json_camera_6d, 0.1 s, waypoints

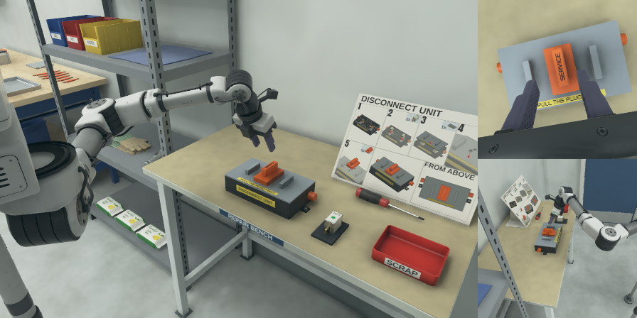R 74 -43 1030, 33 62 71, 76 29 -59, 46. Base. Camera 649, -3 -88 -48
{"arm": {"position": [0.074, -0.043, 1.030], "rotation": [0.569, -0.732, 0.375, 0.755, 0.285, -0.590], "gripper": 0.046}, "base": [0.000, 0.000, 0.000]}

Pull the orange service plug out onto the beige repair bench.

{"arm": {"position": [0.090, -0.015, 1.062], "rotation": [0.572, -0.727, 0.380, 0.755, 0.285, -0.591], "gripper": 0.046}, "base": [0.000, 0.000, 0.000]}
